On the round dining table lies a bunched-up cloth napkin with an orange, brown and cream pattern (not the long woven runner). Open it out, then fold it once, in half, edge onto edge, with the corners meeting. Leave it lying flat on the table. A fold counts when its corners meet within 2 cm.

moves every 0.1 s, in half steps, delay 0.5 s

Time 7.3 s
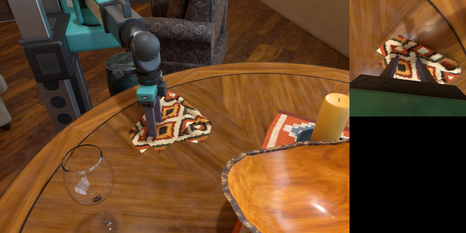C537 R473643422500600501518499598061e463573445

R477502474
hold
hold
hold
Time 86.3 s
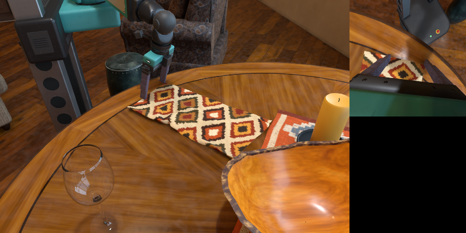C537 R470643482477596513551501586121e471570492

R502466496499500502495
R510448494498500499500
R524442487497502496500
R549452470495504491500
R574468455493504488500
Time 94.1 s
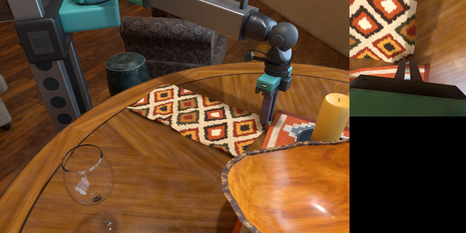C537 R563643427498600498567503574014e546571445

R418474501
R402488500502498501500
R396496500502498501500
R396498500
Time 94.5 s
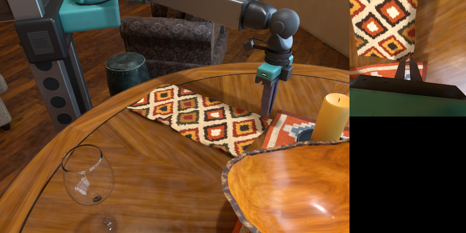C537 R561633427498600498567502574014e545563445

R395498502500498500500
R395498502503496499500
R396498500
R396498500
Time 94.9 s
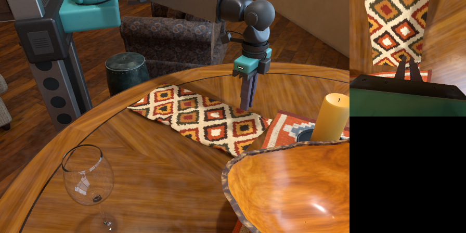C537 R543628427499600499566502575014e530557446

R398498501500498500500
R402498500
R420498500502498501500
R443500500
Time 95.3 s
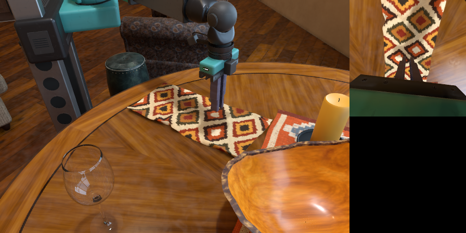C537 R521628427500600500565500576014e508557447

R471500500
R491500500
R498500499499500502500
R500500500
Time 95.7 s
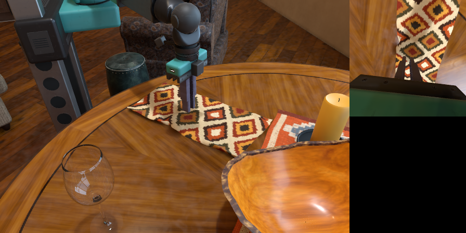C537 R500628428501600500564500577014e488556449

R499502502
R488514503
R474528503
R472540502
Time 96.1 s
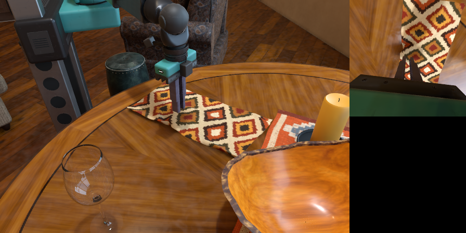C537 R494628427500600500563500577014e481556449

R479546503
R489544504
R495540502
R498532499
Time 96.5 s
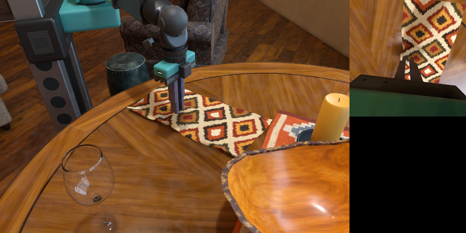C537 R492630428500600500563500577014e481557449

R500526500
R500514500
R500504500
hold
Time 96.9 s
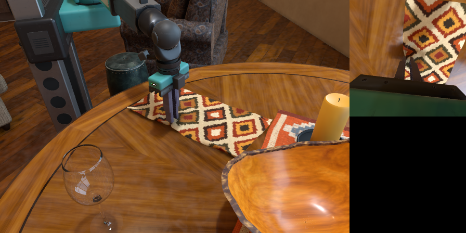C537 R489639428500600500563500577014e476565450

hold
R500496500
R500476500
R500452500500500500540
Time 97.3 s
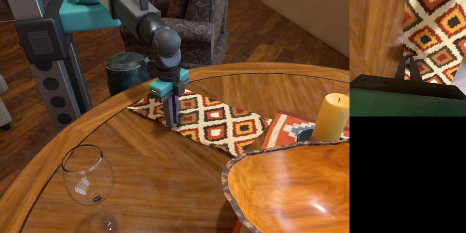C537 R488643428500600500563500577014e476570450

R495436497500500500540
R487430494500500500540
R471428486500500500540
R455430479500500500540
R435438469500500500530
R420448462
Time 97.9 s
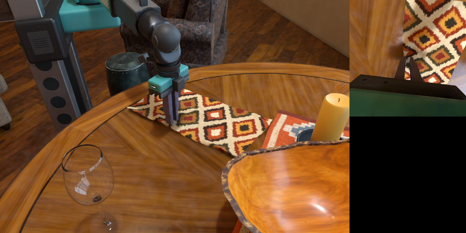C537 R488638428500600500563500577014e476565450

R415452460
R414452457
R415452460
R419456462
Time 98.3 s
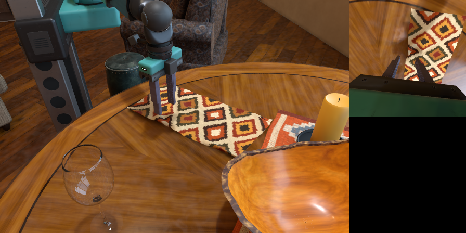C537 R482623426500600500563500577054e471552448

R433464468
R451474477
R475486488
hold
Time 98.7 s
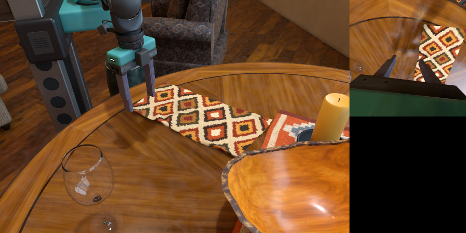C537 R465612417500600500563500577080e456543440

hold
hold
R500500500
hold
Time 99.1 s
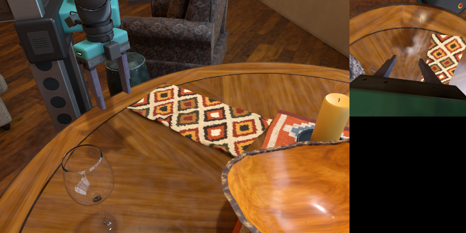C537 R450604410500600500563500577080e443536434

hold
hold
hold
hold
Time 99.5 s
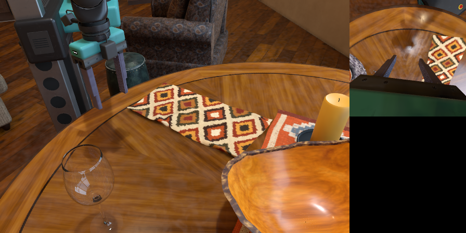C537 R449604410500600500563500577080e443536434

hold
hold
hold
hold
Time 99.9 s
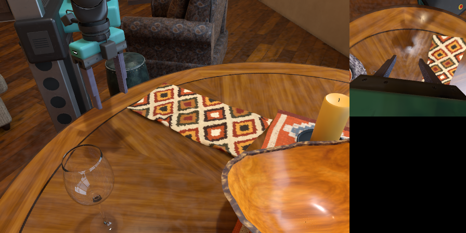C537 R449604410500600500563500577080e443536434

hold
hold
hold
hold
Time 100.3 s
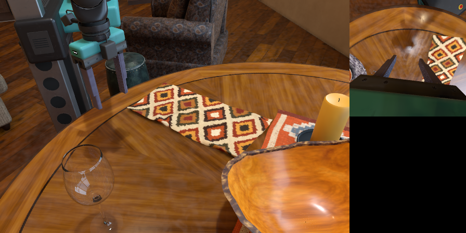C537 R449604410500600500563500577080e443536434

done
